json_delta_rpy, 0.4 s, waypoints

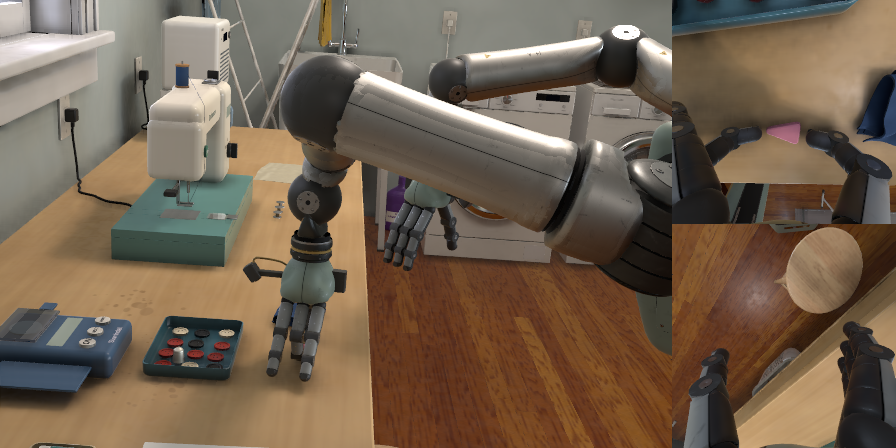R 613 -96 75, 0 0 -100, 0 100 0, 126, tips 0 -75 145, 23 74 147, 0 74 147, -23 74 147. L 550 247 2, -5 5 -100, 58 -81 -7, 45, tips 0 32 128, 23 -103 129, 0 -31 131, -23 -103 129. Camera -251 1005 556, 67 -68 -30, -69 -72 7

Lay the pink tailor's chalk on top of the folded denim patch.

{"right": {"position": {"x": 0.3, "y": -0.1, "z": -0.3}}, "left": {"position": {"x": 0.1, "y": 0.8, "z": -1.0}, "rotation": {"roll": 0.1, "pitch": 0.1, "yaw": 0.0}, "grip": 0.26, "thumb": {"thumb_x": 0.0, "thumb_y": -6.0, "thumb_z": 1.0}, "index": {"index_x": 0.0, "index_y": 0.2, "index_z": -0.5}, "middle": {"middle_x": 0.0, "middle_y": 6.4, "middle_z": 0.0}, "ring": {"ring_x": 0.0, "ring_y": -0.3, "ring_z": -0.3}}}
